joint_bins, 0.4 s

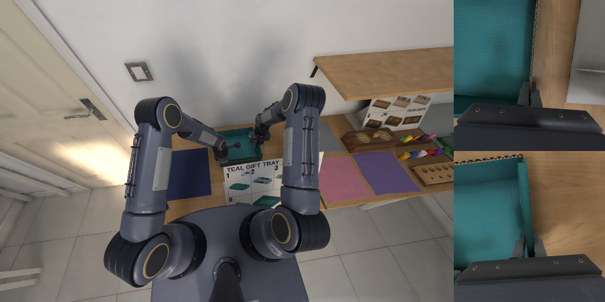R joints 2 61 -14 83 -13 34 0, 536 -259 29, 0 1 -100, 2 -100 -1, 16. L joints -23 70 1 92 -21 23 -45, 442 -67 31, 0 -21 -98, -100 -2 0, 2. Torso joints 589. Base. Head -8 58. Camera 42 -10 808, 52 -7 -85, -14 -99 0

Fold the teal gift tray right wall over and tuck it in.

105 135 106 130 119 126 150 20 128 128 128 128 128 128 128 0 128 128 128 128 128 128
